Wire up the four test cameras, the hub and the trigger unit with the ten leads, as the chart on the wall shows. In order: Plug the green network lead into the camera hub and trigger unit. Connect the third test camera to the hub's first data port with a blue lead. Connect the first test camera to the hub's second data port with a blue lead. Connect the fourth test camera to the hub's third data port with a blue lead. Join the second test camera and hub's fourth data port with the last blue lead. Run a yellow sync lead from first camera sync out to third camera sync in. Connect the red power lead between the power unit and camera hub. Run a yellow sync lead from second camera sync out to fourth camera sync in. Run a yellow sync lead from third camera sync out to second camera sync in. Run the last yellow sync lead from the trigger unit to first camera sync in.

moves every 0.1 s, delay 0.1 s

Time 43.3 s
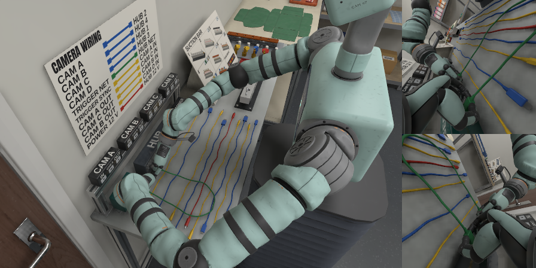C546 R462700401471595509471500404004t516528591i515551591m505538553e535643465 L454700379473596511464501407005t515473591i516450592m505462552e500637299

R498498501 L498498501
R498498501 L499498501
R499497501 L499498502
R499498501 L499498502
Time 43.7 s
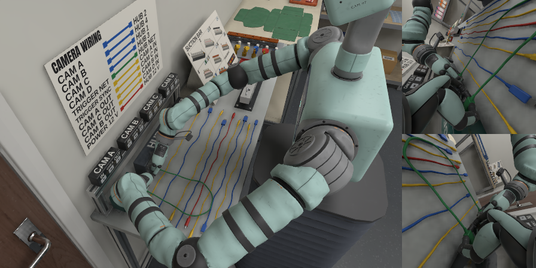C546 R460700401471595508474500404004t516528591i515551591m505538553e534642464 L452700379473596512465501406005t515473591i516450592m505462552e499637300

R499498502 L499498502
Li501508495
R500499501t499509496i501492496 Lt501490495i501510494
Rt499510495i501491495 Lt502488494i502511493
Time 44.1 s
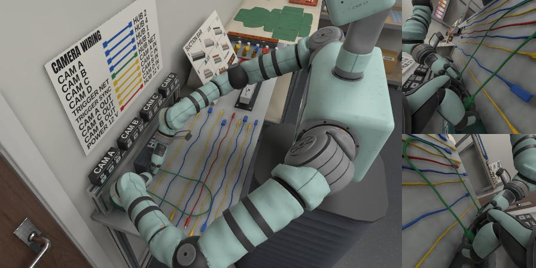C546 R460700402471595508474500404004t517528591i515551591m505538553e534642463 L452699379473596512465501406005t515473591i516450592m505462552e499638301

Rt500512494i502489494 Lt502486493i503513492
Rt500513493i502488493 Lt501485493
Rt500515492i503487492 Lt501487494
Ri503486492 Lt502486493
